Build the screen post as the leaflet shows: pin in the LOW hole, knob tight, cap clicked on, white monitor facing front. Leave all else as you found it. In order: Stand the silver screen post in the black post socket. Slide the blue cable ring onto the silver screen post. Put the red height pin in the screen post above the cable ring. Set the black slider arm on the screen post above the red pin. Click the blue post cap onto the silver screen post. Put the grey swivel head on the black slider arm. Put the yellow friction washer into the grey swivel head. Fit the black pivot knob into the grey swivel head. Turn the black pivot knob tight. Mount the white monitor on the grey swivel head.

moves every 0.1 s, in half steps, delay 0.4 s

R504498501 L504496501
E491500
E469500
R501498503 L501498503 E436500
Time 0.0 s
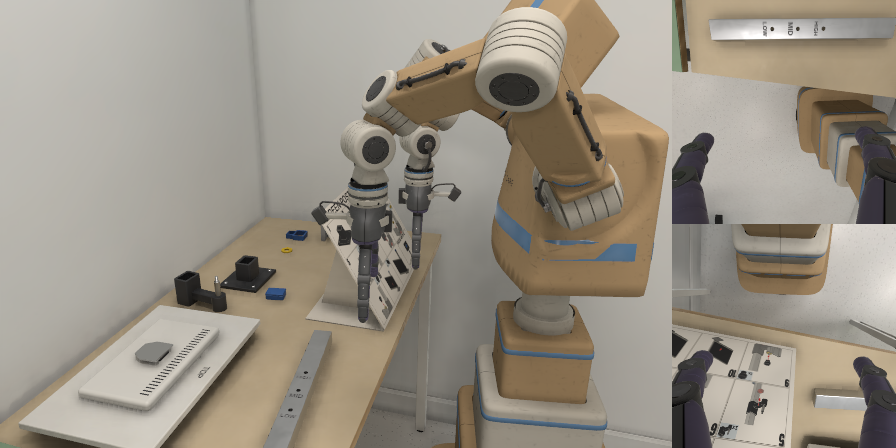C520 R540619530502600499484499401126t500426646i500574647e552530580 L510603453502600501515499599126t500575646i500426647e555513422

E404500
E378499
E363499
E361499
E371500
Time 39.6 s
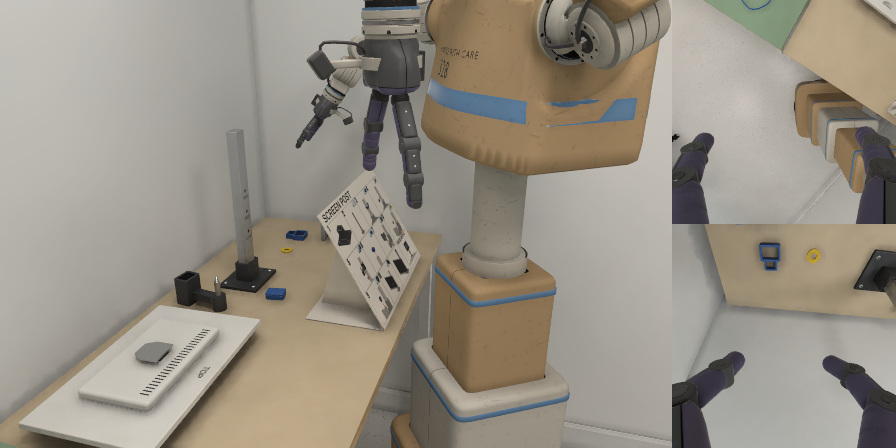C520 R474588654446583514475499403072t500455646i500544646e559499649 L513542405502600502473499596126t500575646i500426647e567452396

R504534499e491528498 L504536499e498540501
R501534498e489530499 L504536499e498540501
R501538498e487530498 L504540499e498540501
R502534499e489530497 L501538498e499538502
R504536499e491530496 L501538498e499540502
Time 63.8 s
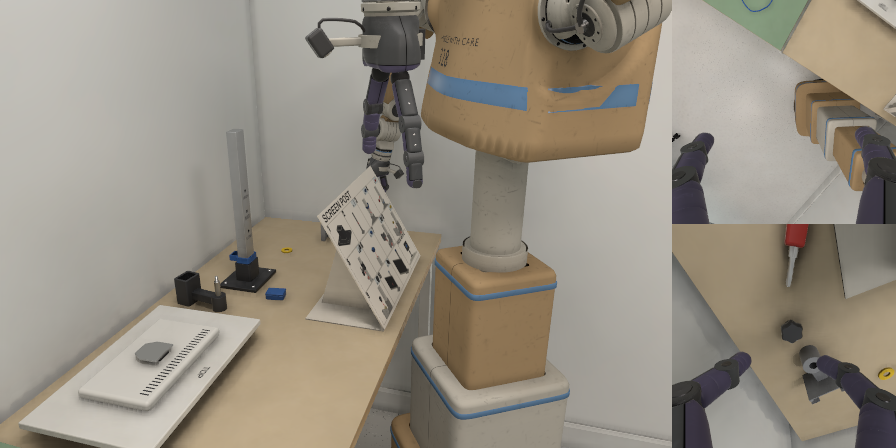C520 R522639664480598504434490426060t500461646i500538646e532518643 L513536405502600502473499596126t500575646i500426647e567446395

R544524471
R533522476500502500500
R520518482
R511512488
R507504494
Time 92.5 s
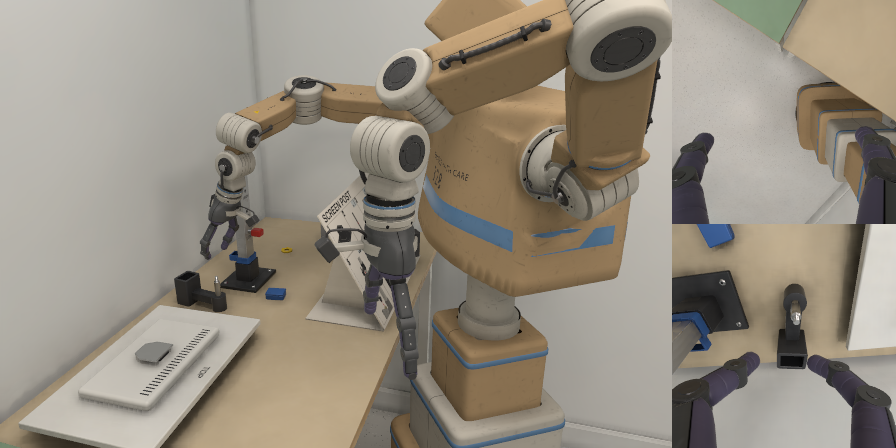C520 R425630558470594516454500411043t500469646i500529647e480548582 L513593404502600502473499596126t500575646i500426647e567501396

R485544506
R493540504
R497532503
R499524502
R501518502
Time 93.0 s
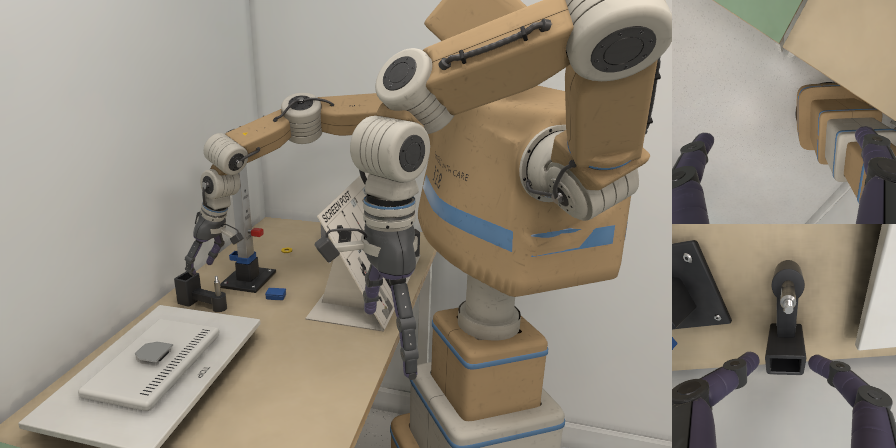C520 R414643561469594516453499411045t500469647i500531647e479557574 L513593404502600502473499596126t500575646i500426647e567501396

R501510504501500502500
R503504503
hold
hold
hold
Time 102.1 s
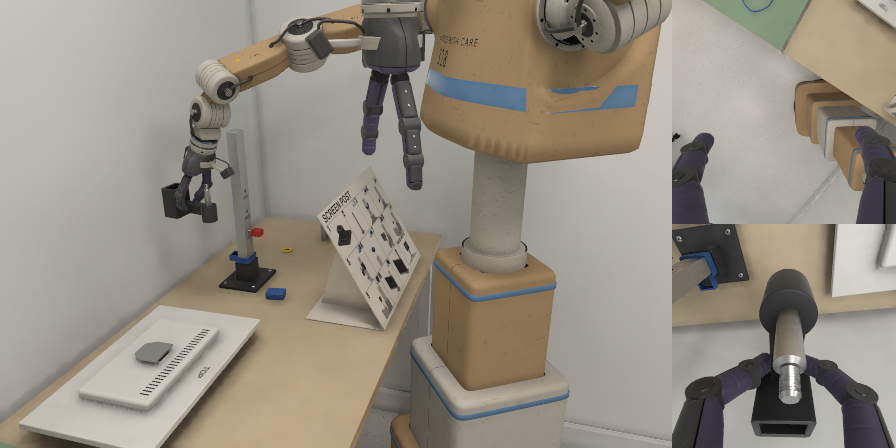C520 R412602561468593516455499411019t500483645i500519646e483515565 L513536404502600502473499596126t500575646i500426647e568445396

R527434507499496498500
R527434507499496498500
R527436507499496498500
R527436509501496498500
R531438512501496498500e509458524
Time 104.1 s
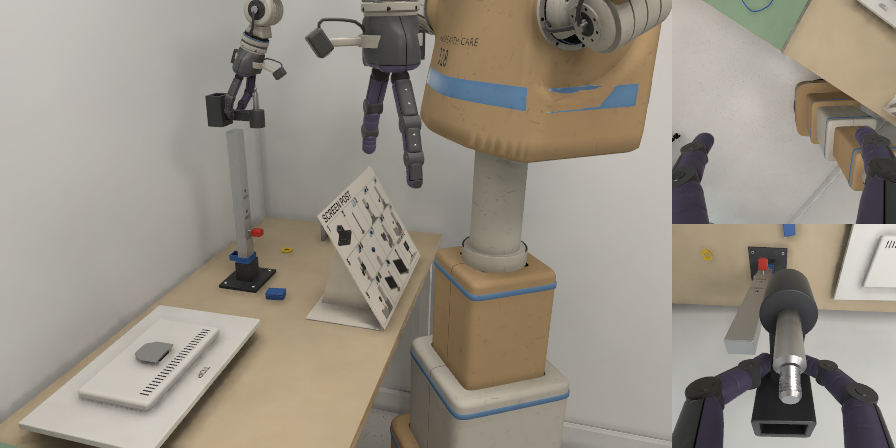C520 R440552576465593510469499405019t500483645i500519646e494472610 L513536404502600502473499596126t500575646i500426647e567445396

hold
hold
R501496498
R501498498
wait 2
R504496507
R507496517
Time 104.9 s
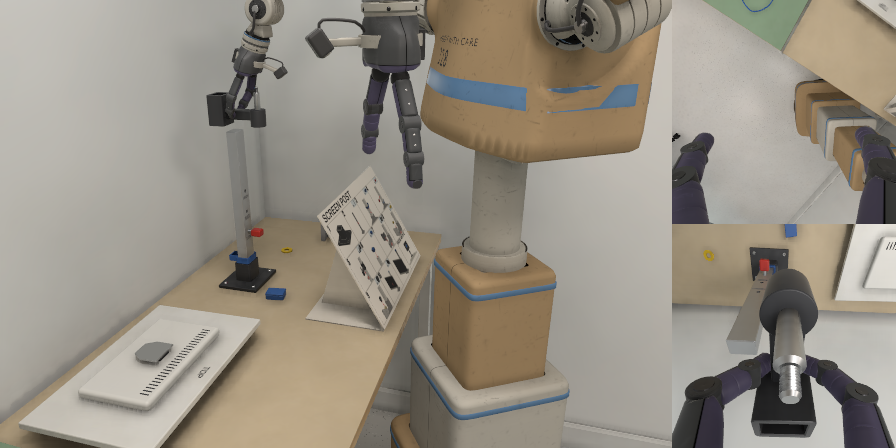C520 R441551577465593511469499405019t500483645i500519646e494471610 L513536404502600502473499596126t500575646i500426647e567445396

R512498526
R516500533
R519500538
R520502540
R517504537
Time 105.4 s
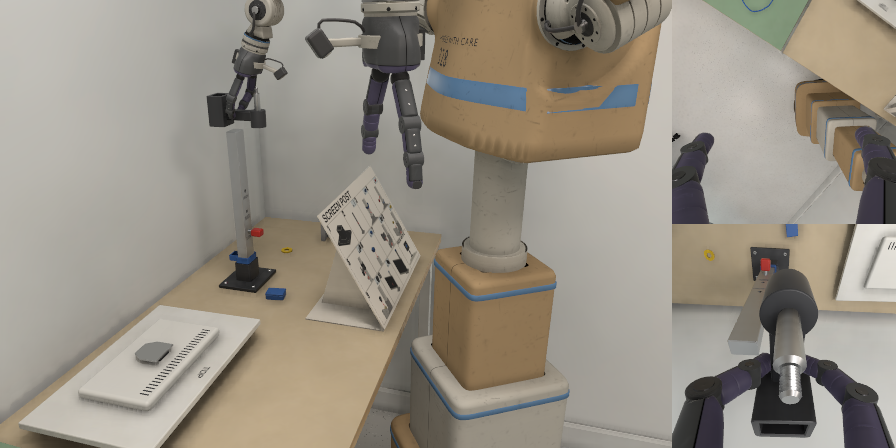C520 R441552578466593510469499405019t500483645i500519646e495472611 L513536404502600502473499596126t500575646i500426647e567445396

R513508530
R509510516
R506510505
R504502499t500529485i500456470
hold
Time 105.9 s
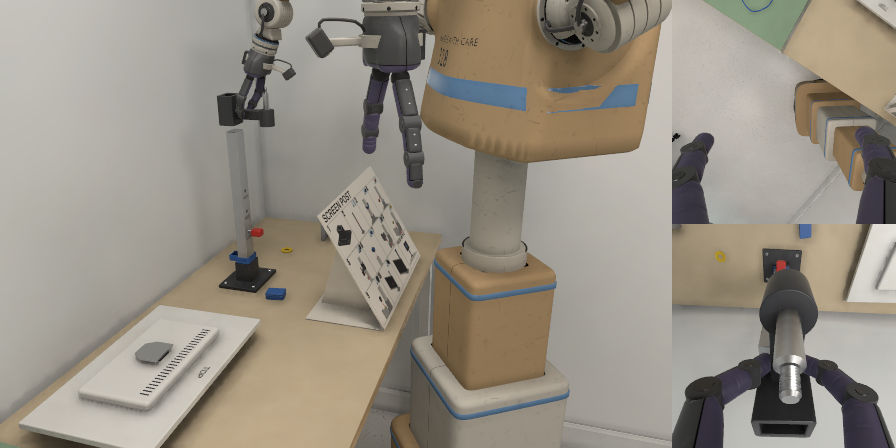C520 R445553587465593510469499405019t500483645i500519646e500475620 L513536404502600502473499596126t500575646i500426647e567445396

hold
R504496499
R504498499
R504502499
R503504497
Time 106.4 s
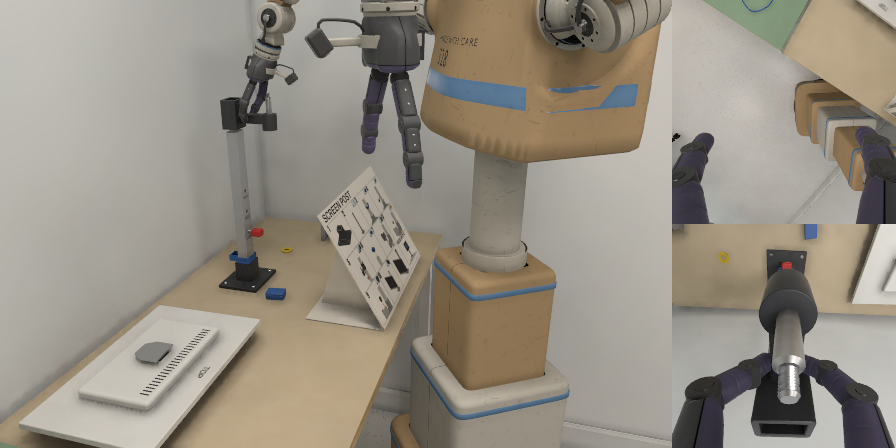C520 R446556590465593510469499405019t500483645i500518646e501477622 L513536404502600502473499596126t500575646i500426647e567445396

R503504497
R504502499
R504504499
R504504499
R504502499
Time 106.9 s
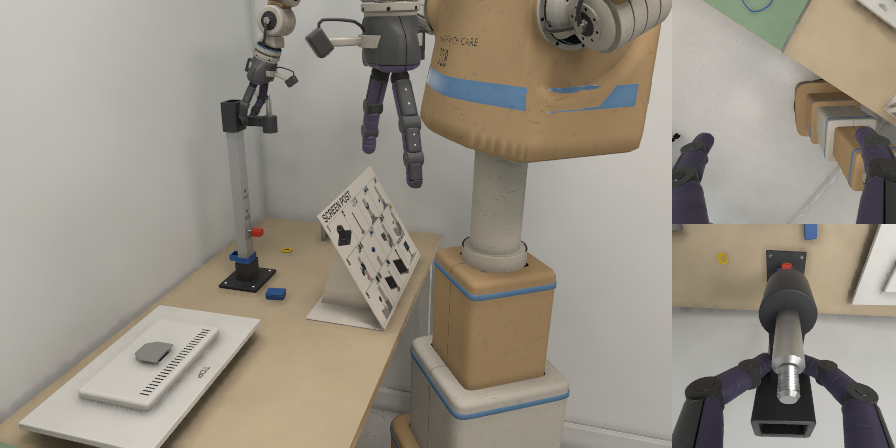C520 R446558590466593510469499405019t500483645i500518646e501478622 L513536404502600502473499596126t500575646i500426647e567445396

R504500499
hold
hold
hold
R504498499
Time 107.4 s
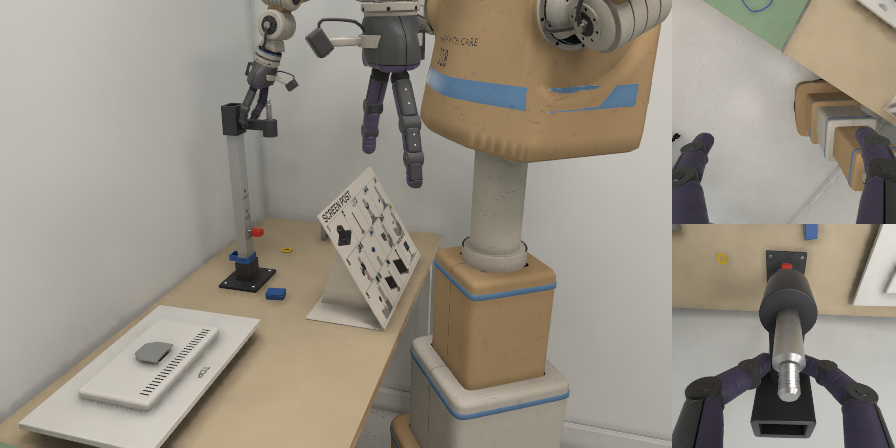C520 R446560590465593511469499405019t500483645i500518646e500479622 L513536404502600502473499596126t500575646i500426647e567445396

R504502499
R506508498e497500497
R506514498e494502495
R504516499e495506497
R504516499e495508497
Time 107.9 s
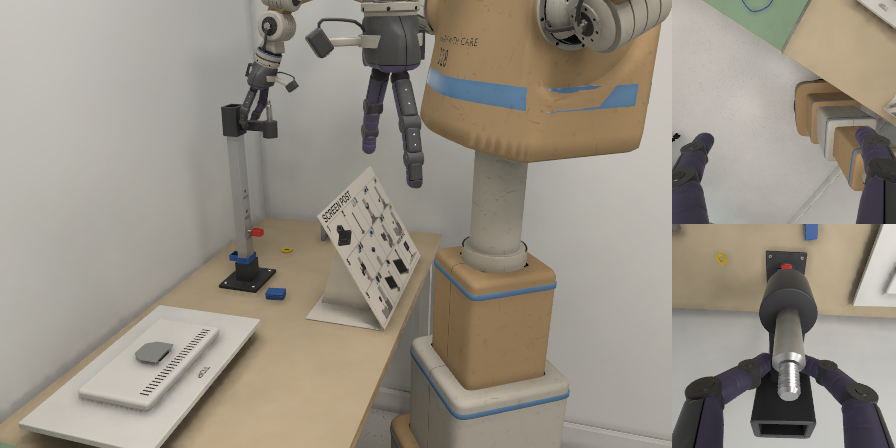C520 R446561590466593511469499405019t500483645i500518646e500479622 L513536404502600502473499596126t500575646i500426647e567445396

R504518499e492510494
R502516499e493510496
R504516499
R506518500
R506518500e496520501
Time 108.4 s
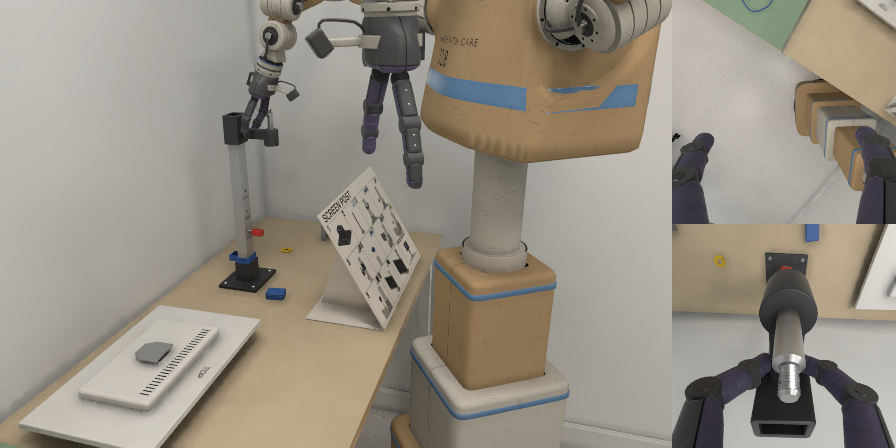C520 R446566590466593511469499405019t500483645i500518646e499481622 L513536404502600502473499596126t500575646i500426647e567445396

R504516499e497522503
R504516499e493518496
R502516499e495510497
R503516497e495514497
R503514497498500501500
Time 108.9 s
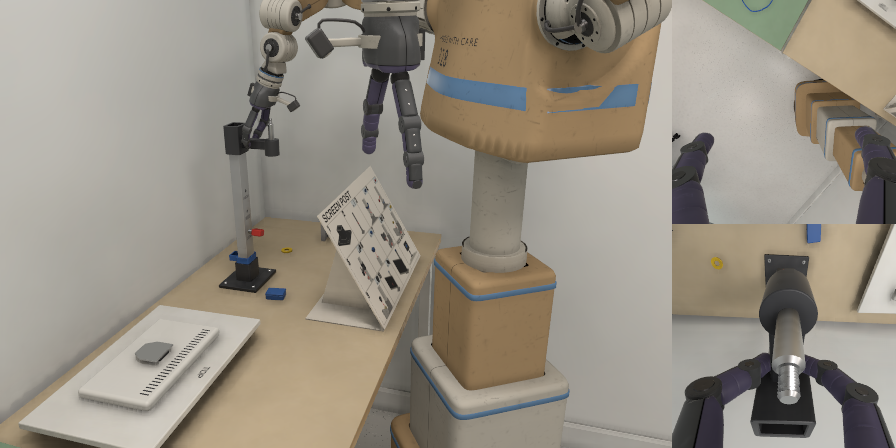C520 R446573590466593511469499405019t500483645i500518646e498484622 L513536404502600502473499596126t500575646i500426647e567445396

R504510499
R504504499
hold
R504496499
hold
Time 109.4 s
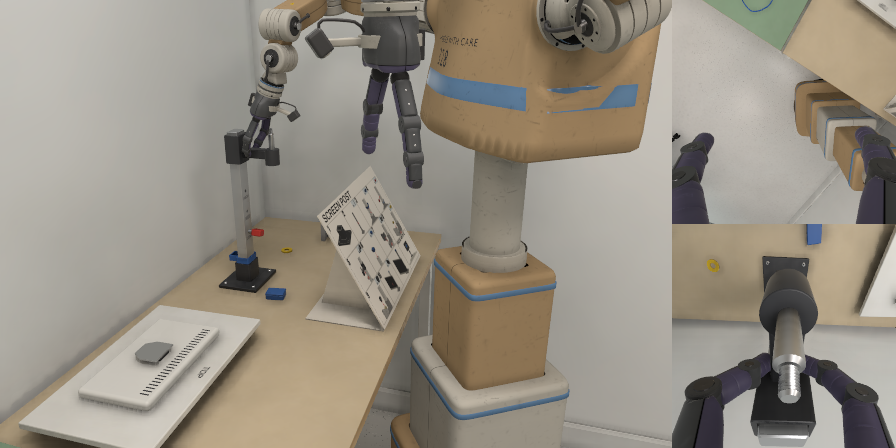C520 R446578590466593510469499405019t500483645i500518646e497489622 L513536404502600502473499596126t500575646i500426647e567445396

hold
R504500499
R504504499
R504512499
R504518499
R504528499
R504534499
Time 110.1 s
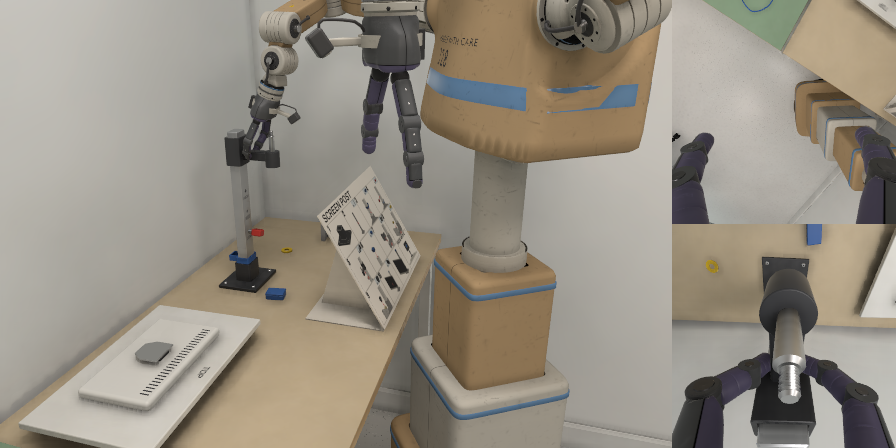C520 R446580590466593510469499405019t500483645i500518646e497490622 L513536404502600502473499596126t500575646i500426647e567445396

R504538499
R504540499
R506540498
R504538499e496530493
R503538497e496536495
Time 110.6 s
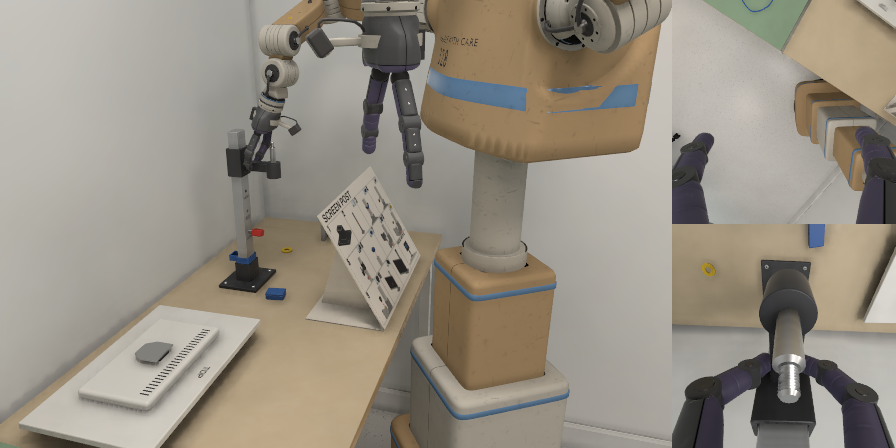C520 R446587590466593510469499405019t500483645i500518646e496493621 L513536404502600502473499596126t500575646i500426647e567445396

R503536497
R504536499
R504538499
R504540499
R504540499
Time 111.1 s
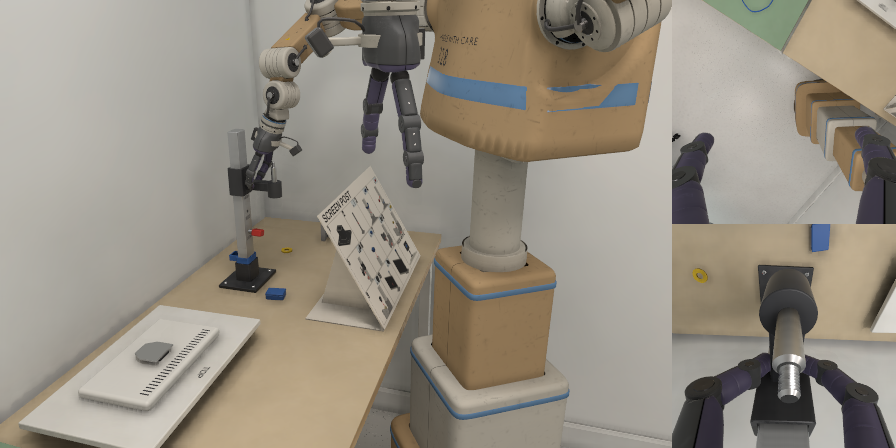C520 R446598590466593510469499405019t500483645i500518646e494501619 L513536404502600502473499596126t500575646i500426647e567445396

R504538499
R504536501
R504528499
R504522499
R504512499
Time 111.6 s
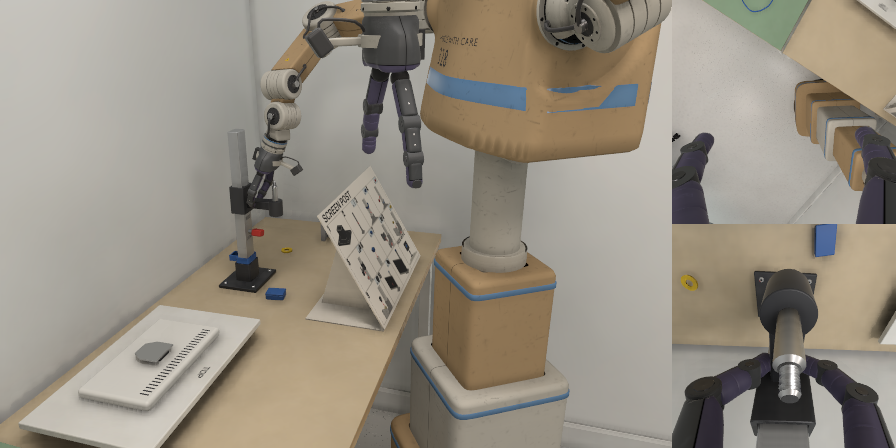C520 R446612590466593510469499405019t500483645i500518646e493509616 L513536404502600502473499596126t500575646i500426647e567445396

R506506498
hold
hold
hold
R504498499
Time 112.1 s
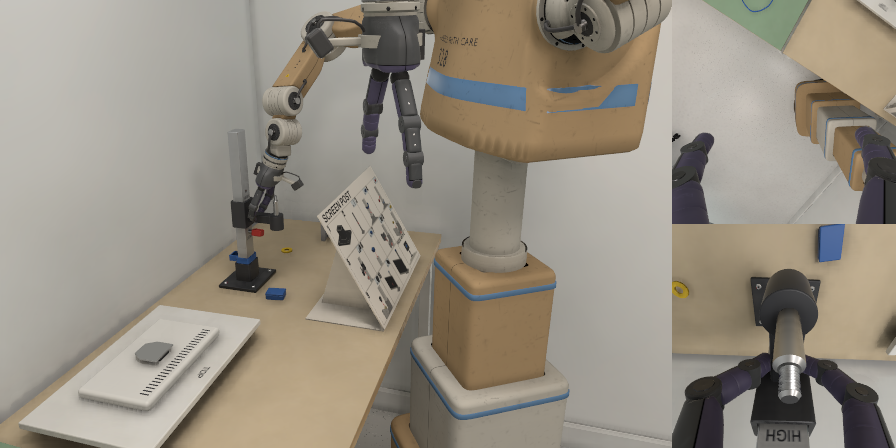C520 R446620590466593510469499405019t500483645i500518646e492514614 L513536404502600502473499596126t500575646i500426647e567445396

R506500498
R506502498
R506502498
R506500498
R506500500
hold
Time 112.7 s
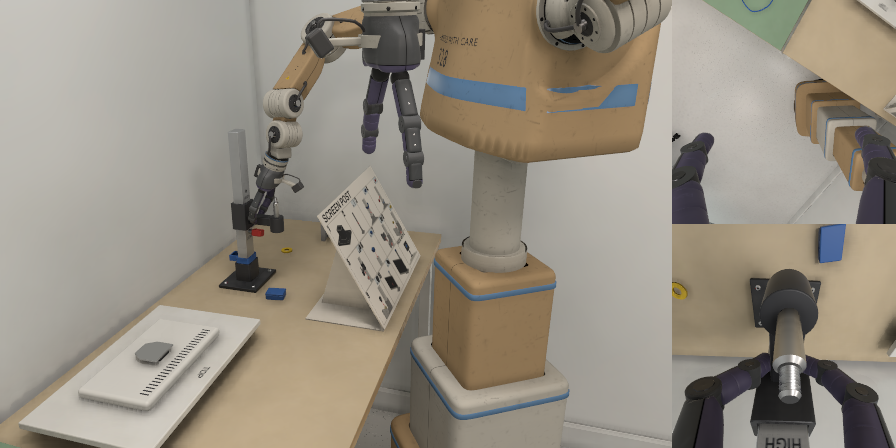C520 R446622590465593510469499405019t500483645i500518646e492515613 L513536404502600502473499596126t500575646i500426647e567445396

hold
R506496498
hold
hold
R506498498
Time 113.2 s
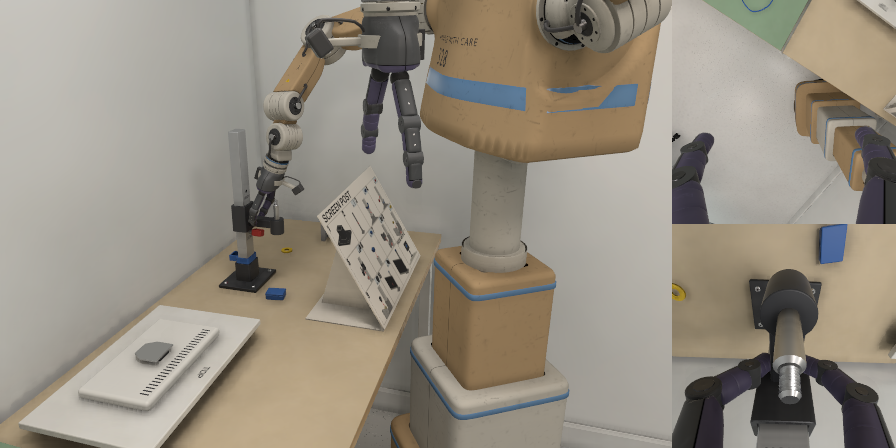C520 R446623590465593510469498405019t500483645i500518646e492516613 L513536404502600502473499596126t500575646i500426647e567445396

R506500498
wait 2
R506502500t500515494i500475488
R506500500t500501500i500499500
Rt500498500i500502500
Rt500496500i500503500
Rt500489500i500509500
Rt500482500i500518500
Rt500487500i500513500
Ri500507500
hold
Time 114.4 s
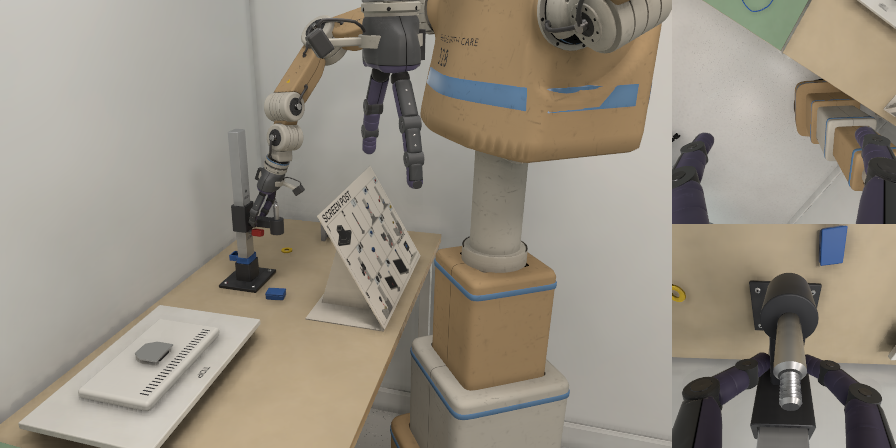C520 R446624590465593510469499405025t500480646i500521646e492516613 L513536404502600502473499596126t500575646i500426647e567445396

hold
hold
R502496499
hold
hold
R502496499
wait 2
R504490499
R504484499
R502472499e496482501
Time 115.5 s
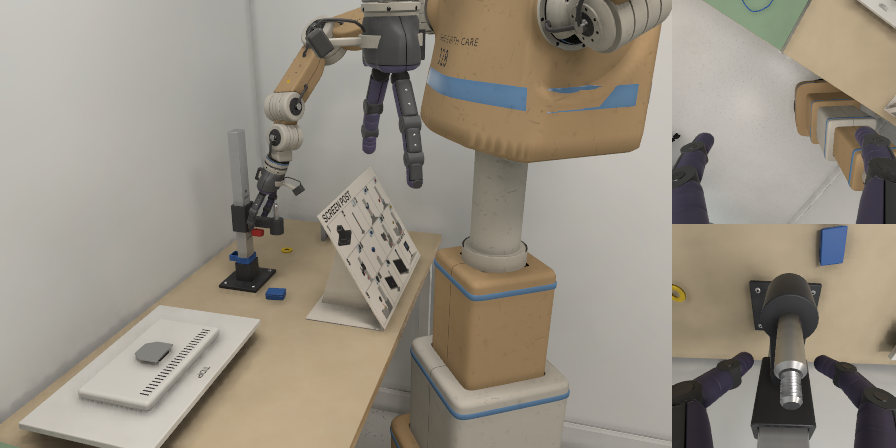C520 R446623590466593510469499405055t500464646i500536646e492516613 L513536404502600502473499596126t500575646i500426647e567445396

R502458499e495470504
R504444499e498466509
R506438498e504470513
R505440490501498498500
R503448480501496496500
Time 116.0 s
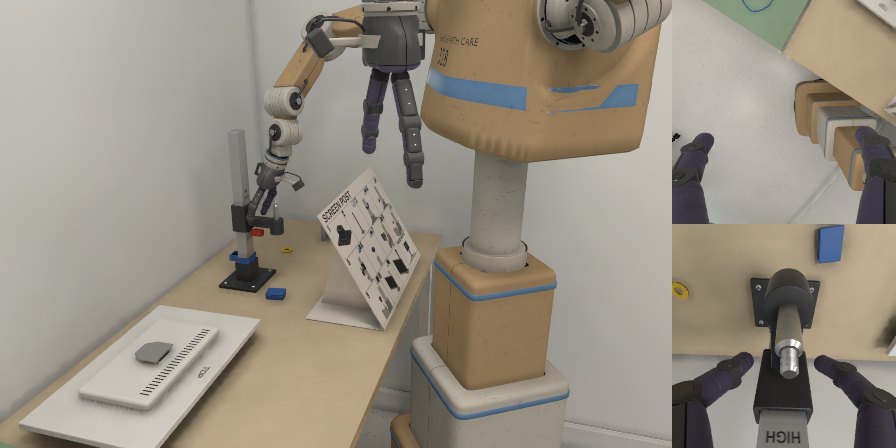C520 R446619590465593510469498405055t500464646i500536646e492514614 L513536404502600502473499596126t500575646i500426647e567445396

R501456466500496492500
R499468454497494490500
R499480444497490488500
R497490438498488486500
R498496436498488486500
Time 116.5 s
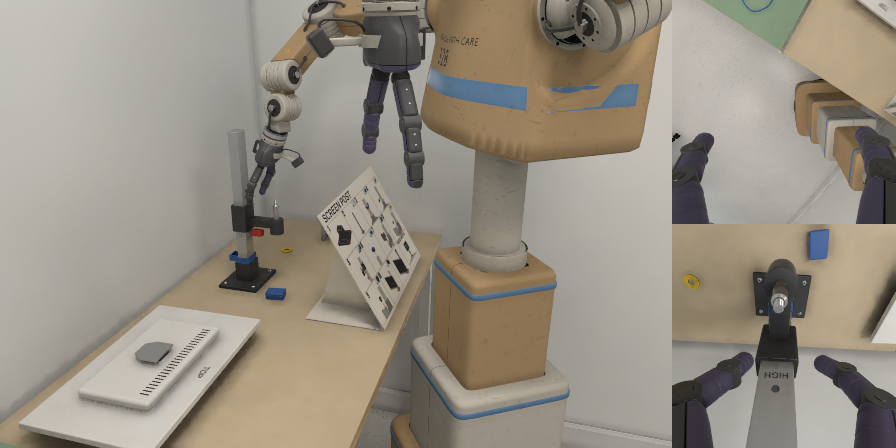C520 R447605587467594509471499404055t500464646i500536646e493505617 L513536404502600502473499596126t500575646i500426647e567445396

R501500437497490488500
R502512443497492490500
R503524453498494492500e483514449
R505540467498494494500e487520454
R509552481e494534466
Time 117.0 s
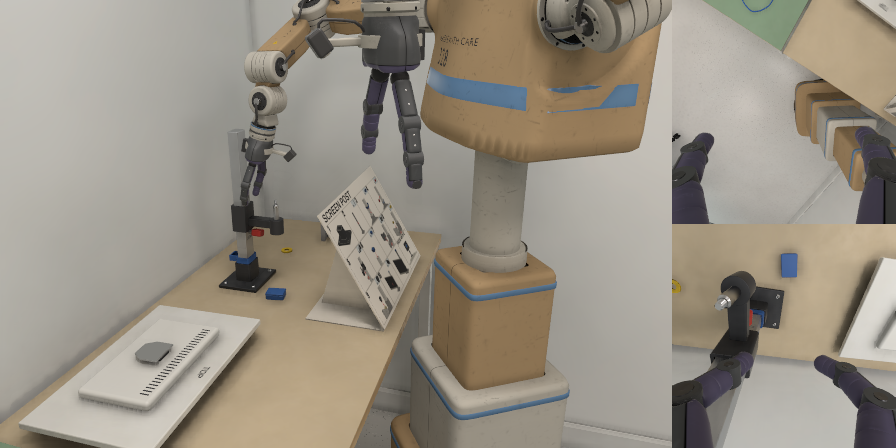C520 R446602571478597504480499402055t500464646i500536646e487503607 L513536404502600502473499596126t500575646i500426647e567445396

R512562490
R513566494
R517568493
R516564491
R514562492
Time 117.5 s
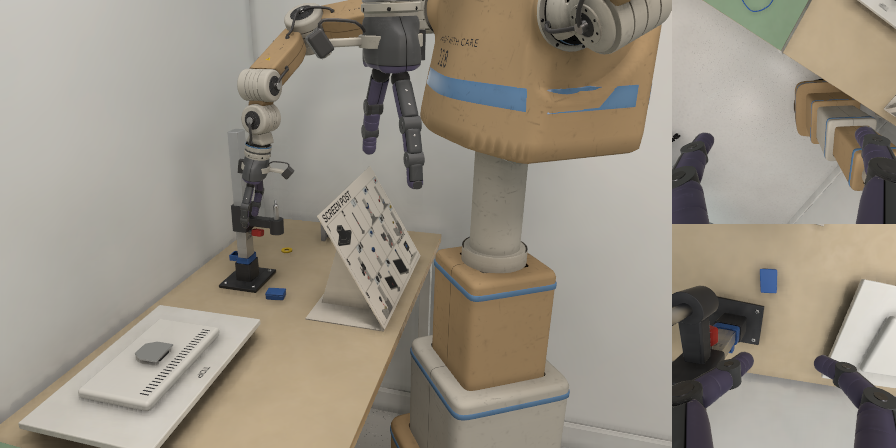C520 R447612561483599502485499401055t500464646i500536646e483509595 L513536404502600502473499596126t500575646i500426647e568445396

R513562494
R513564496
R514566498
R516558506
R519552515
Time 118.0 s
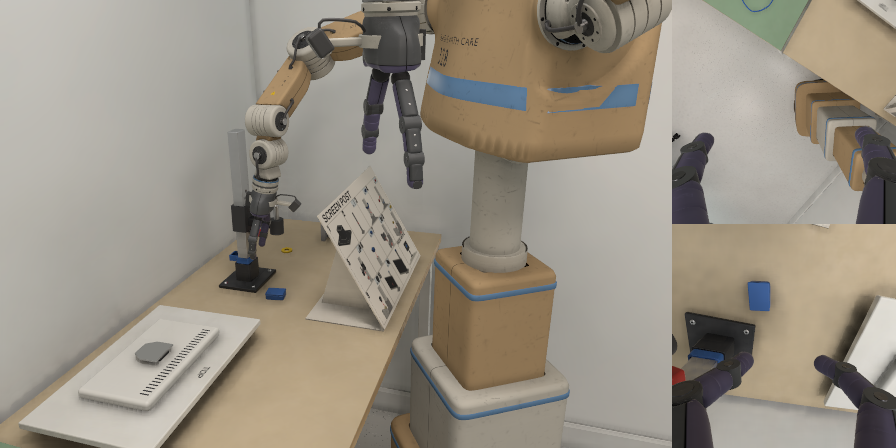C520 R450629559483599502485499401055t500464646i500536646e485522589 L513536404502600502473499596126t500575646i500426647e567445396

R520544527
R523540535
R521532536
R520524532
R515514523
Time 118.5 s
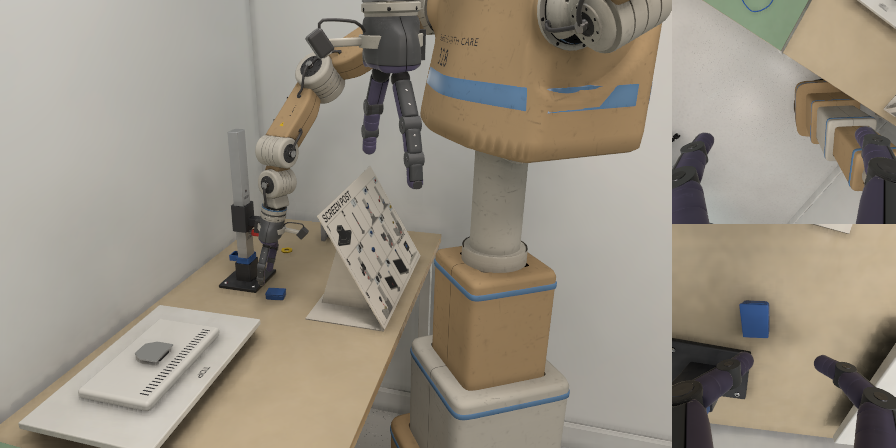C520 R454648561483599502485499401055t500464646i500536646e490535583 L513536404502600502473499596126t500575646i500426647e567445396

R510506512
R506502507
hold
hold
hold
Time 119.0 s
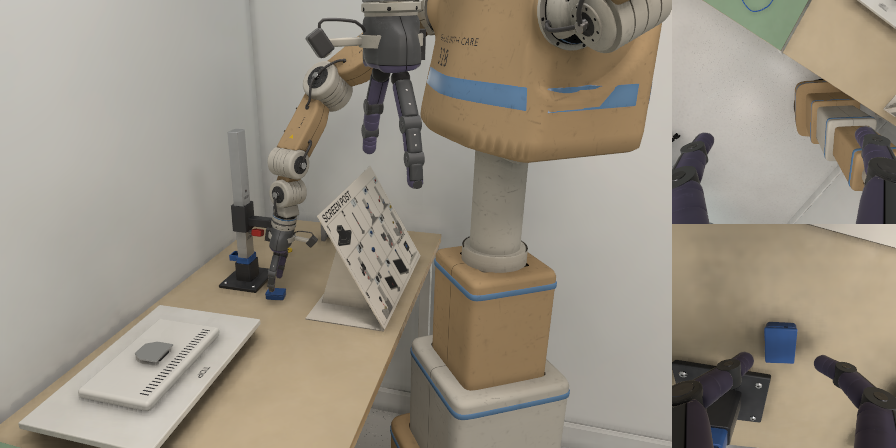C520 R458656568483598502485499401055t500464646i500536646e494540586 L513536404502600502473499596126t500575646i500426647e567445396

R502502499
R502508499
R501514502
R499518504
R501520502
R501518502
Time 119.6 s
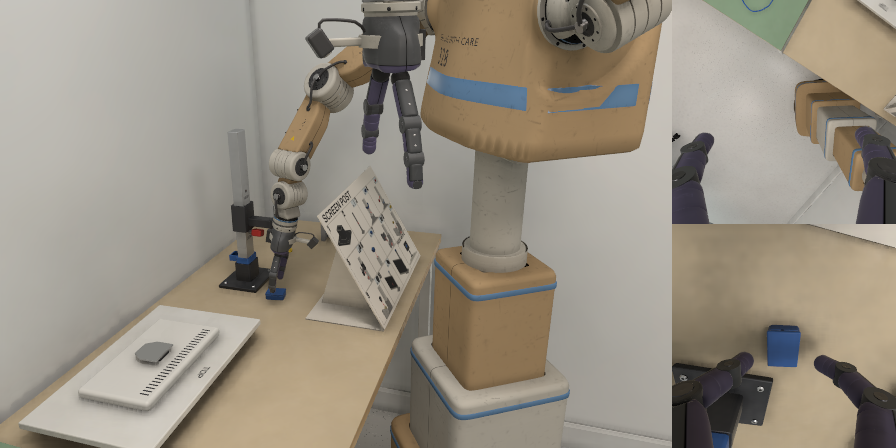C520 R458657569483598502485499401055t500464646i500536646e495541586 L513536404502600502473499596126t500575646i500426647e567445396

R501512502
R502508501
hold
hold
hold
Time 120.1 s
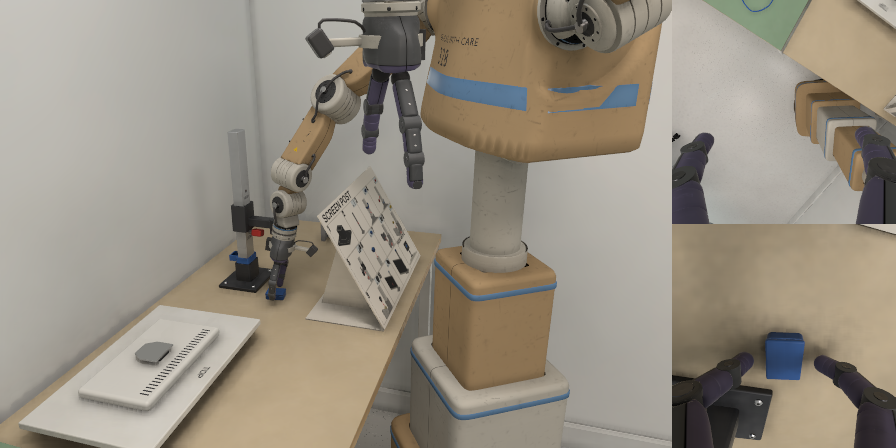C520 R458662569483599501485499401055t500464646i500536646e498547580 L513536404502600502473499596126t500575646i500426647e567445396

hold
hold
R503496503
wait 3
Rt500505500i500495500
hold
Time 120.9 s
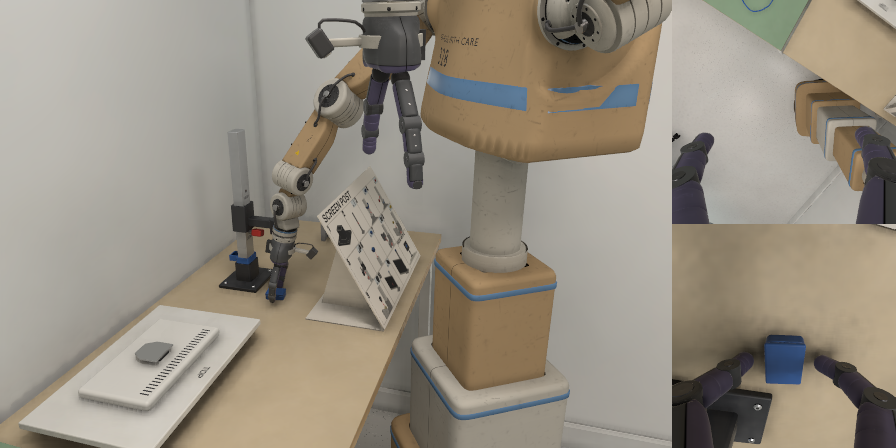C520 R457664569483598502485499401055t500464646i500536646e500549577 L513536404502600502473499596126t500575646i500426647e567445396

Rt500505500i500495500
Rt500505500i500495500
Rt500505500i500495500
Rt500505500i500495500
Rt500505500i500495500
Rt500504500i500496500
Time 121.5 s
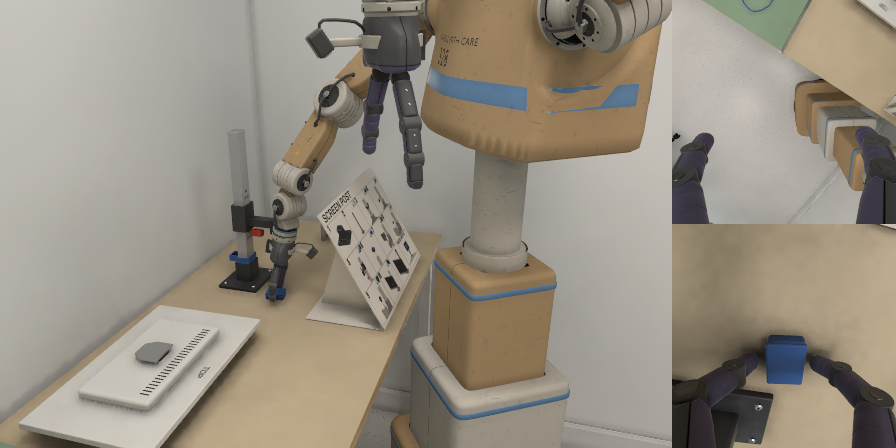C520 R458664569483598502485499401045t500469646i500531646e500549577 L513536404502600502473499596126t500575646i500426647e567445396

Rt500504500i500496500
Rt500503499i500495499
Rt500509497i500486496
Rt500515494i500477491
Rt500517494i500475490
Rt500517494i500474490
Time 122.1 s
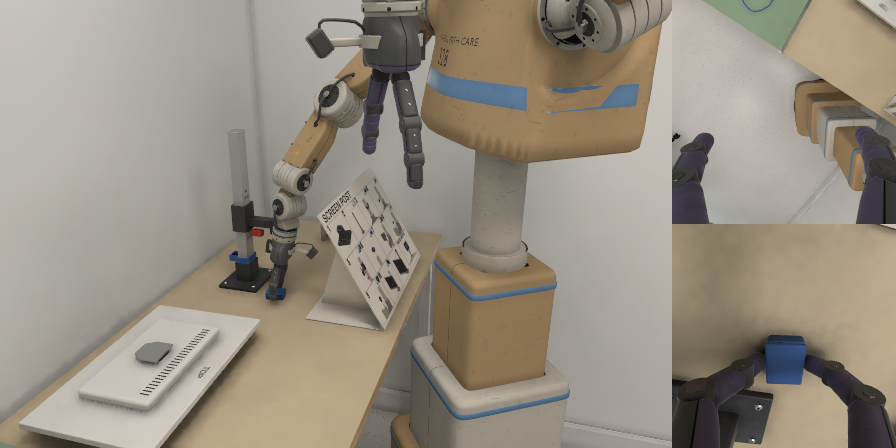C520 R458664569483598502485499401032t500476646i500525647e500549577 L513536404502600502473499596126t500575646i500426647e567445396

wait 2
R502490499
R503482497
R502470493
R498458484
R493450477
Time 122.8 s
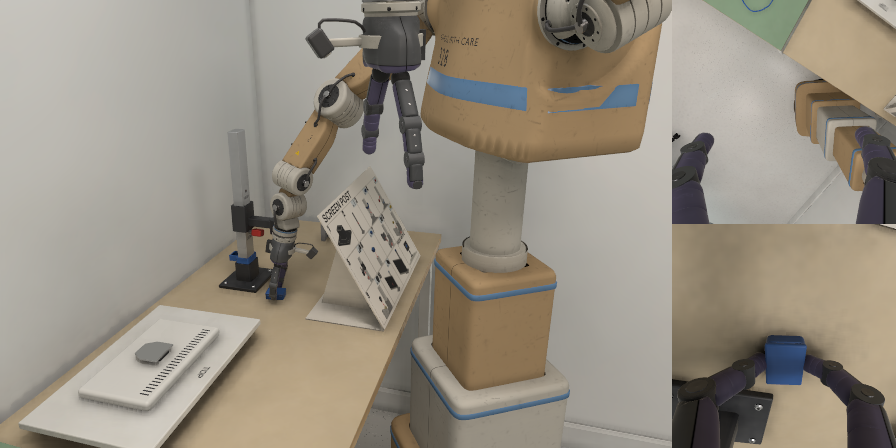C520 R458664569483598502485499401029t500478645i500523646e500549577 L513536404502600502473499596126t500575646i500426647e567445396

R489444468
R486440467500498500500
R482436468500494500500
R482434474499490498500
R484432482499488498500
